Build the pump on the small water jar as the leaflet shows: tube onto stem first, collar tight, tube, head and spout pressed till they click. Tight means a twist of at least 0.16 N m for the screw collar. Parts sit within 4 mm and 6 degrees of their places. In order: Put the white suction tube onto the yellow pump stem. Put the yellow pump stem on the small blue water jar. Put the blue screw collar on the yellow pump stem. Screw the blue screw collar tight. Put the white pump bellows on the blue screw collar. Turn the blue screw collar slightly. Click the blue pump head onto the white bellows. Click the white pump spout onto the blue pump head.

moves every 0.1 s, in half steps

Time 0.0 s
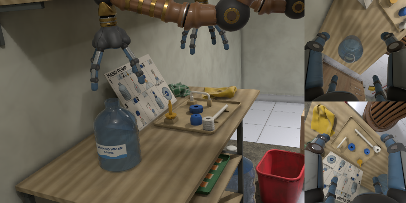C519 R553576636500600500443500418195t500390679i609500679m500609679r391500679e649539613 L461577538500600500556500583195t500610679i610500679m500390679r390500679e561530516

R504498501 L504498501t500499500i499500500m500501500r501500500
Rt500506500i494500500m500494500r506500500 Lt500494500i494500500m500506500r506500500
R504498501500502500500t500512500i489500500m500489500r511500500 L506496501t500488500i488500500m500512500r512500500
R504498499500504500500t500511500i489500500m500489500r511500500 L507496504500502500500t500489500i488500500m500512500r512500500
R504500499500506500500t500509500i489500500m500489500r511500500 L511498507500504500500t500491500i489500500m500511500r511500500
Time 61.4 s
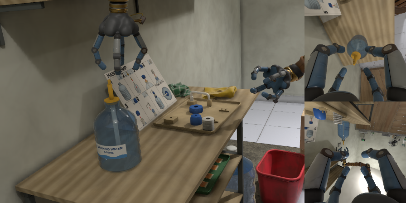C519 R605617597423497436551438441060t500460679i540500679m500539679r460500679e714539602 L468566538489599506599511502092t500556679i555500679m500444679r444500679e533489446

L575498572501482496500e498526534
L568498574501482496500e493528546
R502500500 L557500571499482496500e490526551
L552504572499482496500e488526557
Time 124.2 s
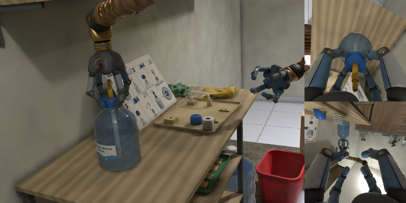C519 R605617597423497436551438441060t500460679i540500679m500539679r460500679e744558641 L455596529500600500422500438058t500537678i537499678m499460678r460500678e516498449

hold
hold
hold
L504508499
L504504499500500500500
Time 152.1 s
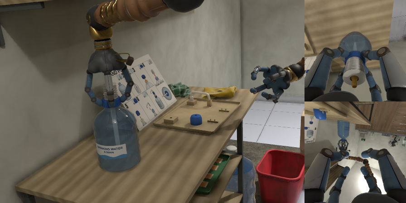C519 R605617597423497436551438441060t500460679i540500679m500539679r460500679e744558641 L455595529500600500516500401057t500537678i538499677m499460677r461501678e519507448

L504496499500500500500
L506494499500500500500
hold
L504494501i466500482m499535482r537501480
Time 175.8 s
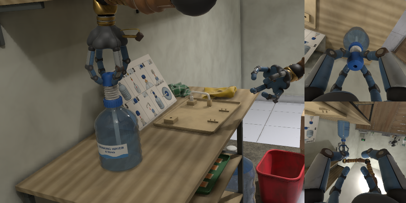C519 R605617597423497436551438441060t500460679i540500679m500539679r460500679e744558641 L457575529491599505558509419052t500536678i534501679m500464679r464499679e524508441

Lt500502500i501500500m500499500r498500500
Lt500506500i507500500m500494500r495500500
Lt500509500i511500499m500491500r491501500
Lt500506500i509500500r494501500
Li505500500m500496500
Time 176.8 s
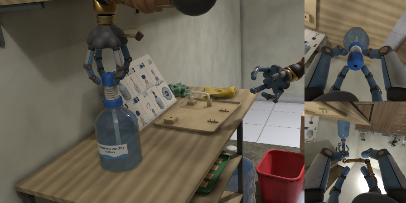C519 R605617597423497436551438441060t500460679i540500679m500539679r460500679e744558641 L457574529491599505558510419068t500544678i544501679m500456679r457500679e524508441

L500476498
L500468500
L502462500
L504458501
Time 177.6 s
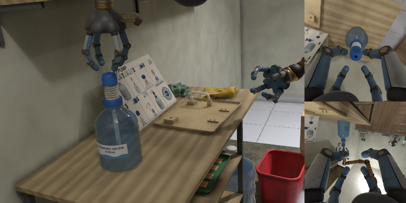C519 R605617597423497436551438441060t500460679i540500679m500539679r460500679e744558641 L457563530491599505558510419068t500544678i544501679m500456679r457500679e523503441

L541498533e494498509
L557500547e492508517
L568502560e488510524
L571504571
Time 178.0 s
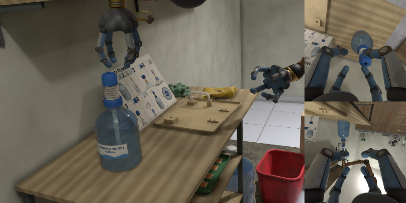C519 R605617597423497436551438441060t500460679i540500679m500539679r460500679e744558641 L467563538491599505558510419068t500544678i544501679m500456679r457500679e521504443

L570502577
L560504574500502500500
L550506566498506500500e476504550
L546508565498508500500e475500554
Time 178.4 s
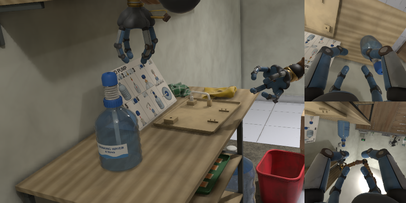C519 R605617597423497436551438441060t500460679i540500679m500539679r460500679e744558641 L482564556490599504556509418068t500544678i544501679m500456679r457500679e516507453

L545512569498508500500e476504558
L545516569498508500500
L543518570498508501500
L543522570500508502500
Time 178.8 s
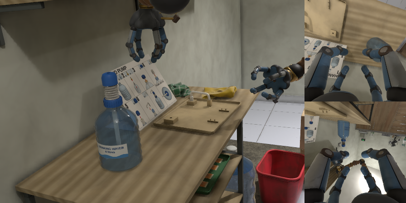C519 R605617597423497436551438441060t500460679i540500679m500539679r460500679e744558641 L490568570491600503552507415068t500544678i544501679m500456679r457500679e511508467

L545524569500508500500
L544526566498508500500e488510567
L542530566498506501500e489508569
L539534567500506502500e494514568
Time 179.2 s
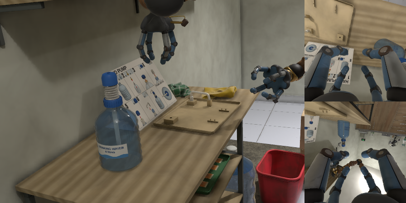C519 R605617597423497436551438441060t500460679i540500679m500539679r460500679e744557641 L500575587490600501546506411068t500544678i544501679m500456679r457500679e509511482

L537536567500508502500e497518571
L539534567498508501500e499516574
L539534569500508502500e500512574
L539534567500508500500
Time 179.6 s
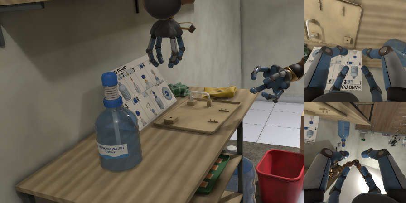C519 R605617597423497436551438441060t500460679i540500679m500539679r460500679e744558641 L508583603489599500541505409068t500544678i544501679m500456679r457500679e508514499

L540534563500508500500
L539534561500508502500
L537534560500508502500
L536532564500506502500e515508574
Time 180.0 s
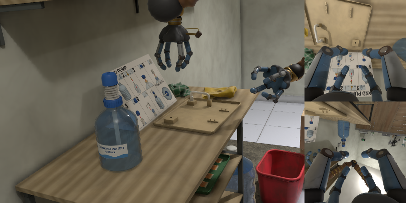C519 R605617597423497436551438441060t500460679i540500679m500539679r460500679e744558641 L516591618489599499535503406068t500544678i544501679m500456679r457500679e511518515

L533532566500506502500e516504576
L533532566500506500500e521508573
L536534564500506500500e526512572
L536534564500506502500e530512573
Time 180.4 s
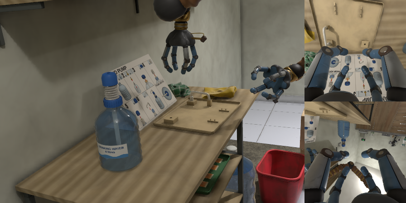C519 R605617597423497436551438441060t500460679i540500679m500539679r460500679e744558641 L524599633489599498531501405068t500544678i544501679m500456679r457500679e515520532

L535534566e532510574
L533536566502504500500e536510573
L531540565502506500500e541512570
L527542560501506502500e542508566
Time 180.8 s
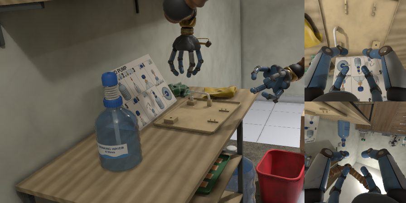C519 R605617597423497436551438441060t500460679i540500679m500539679r460500679e744558641 L531608649489599497528500404068t500544678i544501679m500456679r457500679e523522549

L524544553501506502500e541508561
L522540546502504500500
L519536542502504500500
L514534534
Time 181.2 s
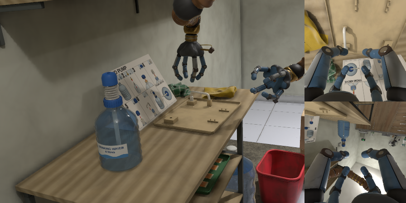C519 R605617597423497436551438441060t500460679i540500679m500539679r460500679e744558641 L536618661488599497524500403068t500544678i544501679m500456679r457500679e532524562

L511534530502504500500
L507534522
L503532515
L502528511
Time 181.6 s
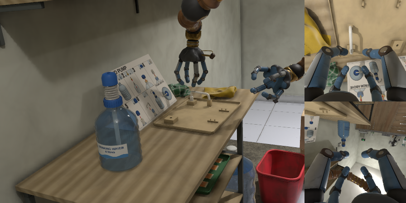C519 R605617597423497436551438441060t500460679i540500679m500539679r460500679e744558641 L538626667488599497523499403068t500544678i544501679m500456679r457500679e540526568

L502526509
L502520507
L503514505
L502510500
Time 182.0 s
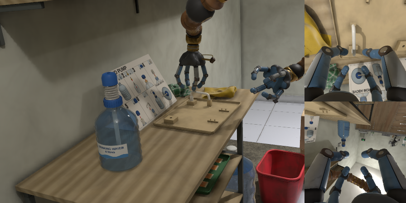C519 R605617597423497436551438441060t500460679i540500679m500539679r460500679e744558641 L538631669488599497523500403068t500544678i544501679m500456679r457500679e544528571

L500506498
hold
L500498498
hold
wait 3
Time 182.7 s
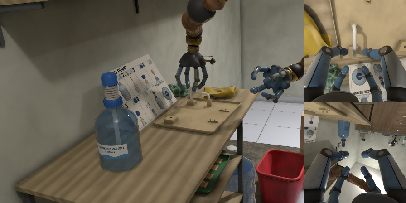C519 R605617597423497436551438441060t500460679i540500679m500539679r460500679e744558641 L538632669488599497523500403068t500544678i544501679m500456679r457500679e545528572

L499498496
L498498493
hold
hold
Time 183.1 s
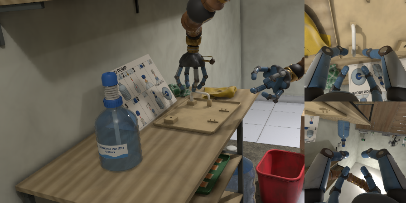C519 R605617597423497436551438441060t500460679i540500679m500539679r460500679e744558641 L537632669488599497523500403068t500544678i544501679m500456679r457500679e544528571

hold
L502504499t500497500i496499500m500505500r504500500
L502512499t500491500i490499500m500510500r509500500
L502522499t500489500i488500500m500512500r511500500e517500516
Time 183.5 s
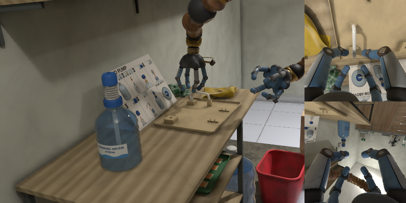C519 R605617597423497436551438441060t500460679i540500679m500539679r460500679e744558641 L538634669488599497523500403057t500538678i539500679m500462679r462500679e545529572

L500528498t500489500i488500500m500511500r511500500
L500530498t500498499i495500498m500506498r505500498
L503530497t500490496i484500493m500517493r516500493
L500530498t500497500i498500500m500502500r502500500
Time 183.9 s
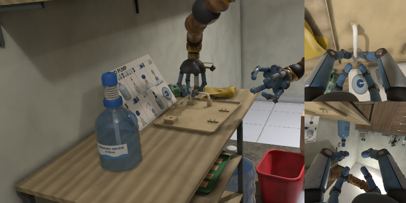C519 R605617597423497436551438441060t500460679i540500679m500539679r460500679e744558641 L538642669488599497523500403033t500528676i525500675m500476676r475500675e549531574

L500530498t500492498i489500496m500511496r510500497
L501524496t500487494i481500490m500519490r518500491
L500514498t500502501i502500501m500498501r498500501
Lt500497499i496500499m500503499r504500499
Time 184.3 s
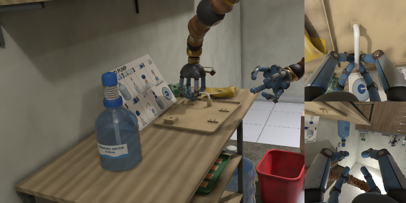C519 R605617597423497436551438441060t500460679i540500679m500539679r460500679e744558641 L538646670488599497523500403015t500520674i516500672m500485672r483500673e554533576

Lt500510506i515500508m500484508r486500507
Lt500506503i510500505m500489505r491500505
Lt500506503i509500504m500490504r491500504
L501498496t500498501i499500501m500501501r501500501
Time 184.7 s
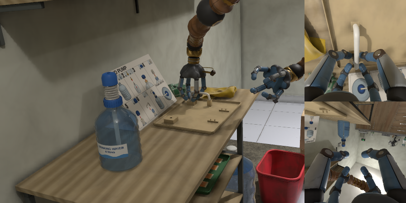C519 R605617597423497436551438441060t500460679i540500679m500539679r460500679e744558641 L538647669488599497523500403038t500529679i527500678m500471679r471500679e554533576

L501500496t500495500i496500501m500505500r505500500
L501502496t500494500
Lt500494500i496500501m500506500r506500500
Lt500495500i496500501m500506500r506500500
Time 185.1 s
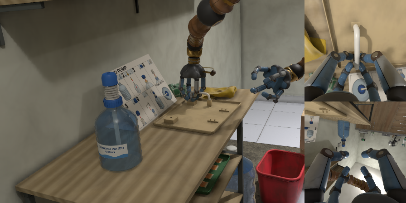C519 R605617597423497436551438441060t500460679i540500679m500539679r460500679e744558641 L538647670488599498523500403027t500523679i522500678m500476679r476500679e554533576

Lt500495500i496500501m500506500r506500500
Lt500494499i496500500m500506499r506500499
Lt500495499i495500500m500506499r506500499
Lt500499500i501500500m500506500r506500500
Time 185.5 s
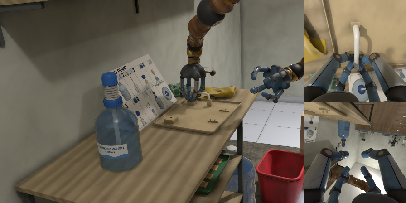C519 R605617597423497436551438441060t500460679i540500679m500539679r460500679e744558641 L538647669488599498523500403015t500517679i517500679m500483679r482500679e554533576

Lt500495498i494500497m500506497r507500497
Lt500486491i481500488m500520487r521500487
L501500496t500477485i468500478m500531477r532500476
L501494496t500475483i465500474m500534474r535500473
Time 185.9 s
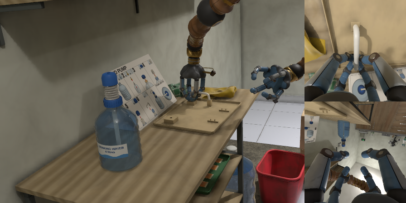C519 R605617597423497436551438441060t500460679i540500679m500539679r460500679e744558641 L538647669488599497523500403012t500516678i516500678m500485678r485500678e554533576

L503486497i466500475
L501482496r533501475
L501478496
L501474496
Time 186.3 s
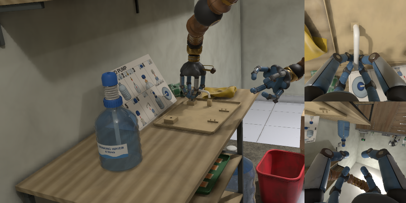C519 R605617597423497436551438441060t500460679i540500679m500539679r460500679e744558641 L538643669488599498523501403011t500516678i516500678m500485678r485500678e551532575

L500468498
L500464498
L503464497
L501476496e492486506
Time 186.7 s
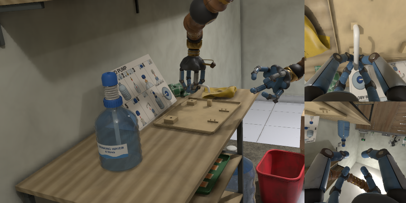C519 R605617597423497436551438441060t500460679i540500679m500539679r460500679e744558641 L538636669487599498523501403011t500516678i516500678m500485678r485500678e547530573

hold
hold
hold
L503494495
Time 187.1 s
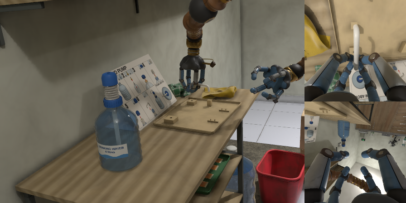C519 R605617597423497436551438441060t500460679i540500679m500539679r460500679e744558641 L538636669488599497523500403011t500516678i516500678m500485678r485500678e546529573

L504490493500500500500
L500484492500502500500
L499476487500504500500
L502466484500504500500
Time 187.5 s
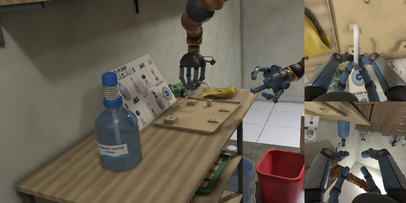C519 R605617597423497436551438441060t500460679i540500679m500539679r460500679e744558641 L538632668487599498521500402011t500516678i516500678m500485678r485500678e543528571

L502460482498504500500
L499456477498506500500
L501452471500508500500
L501446463500510500500e459482465
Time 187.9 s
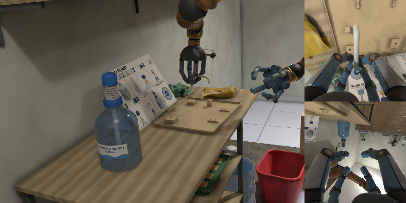C519 R605617597423497436551438441060t500460679i540500679m500539679r460500679e744558641 L539622663487599499515501401011t500516678i516500678m500485678r485500678e536526564

L501442455498512500500t501476484i466501475r533502475e455476458
L498436448499514498500e453476456
L497430444499518498500
L493430435498518500500
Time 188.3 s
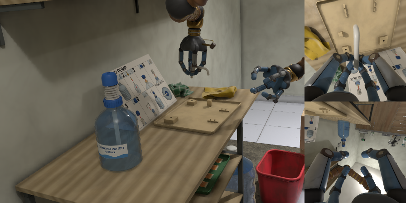C519 R605617597423497436551438441060t500460679i540500679m500539679r460500679e744558641 L538607651487599501503501400011t500516678i516500678m500485678r485500678e525521552

L489434425498520500500
L484438424498520500500e454470433
L479442425496520499500e458466434
L475444424497522497500e462468429
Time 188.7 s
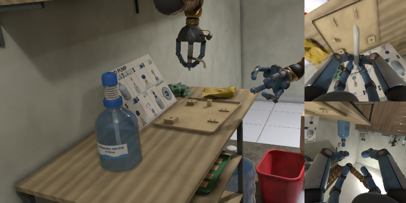C519 R605617597423497436551438441060t500460679i540500679m500539679r460500679e744558641 L534593635487599502487501401011t500516678i516500678m500485678r485500678e514515536

L476446422499522498500e465468426
L472446419498522500500
L466448418498522500500
L467452414498522500500
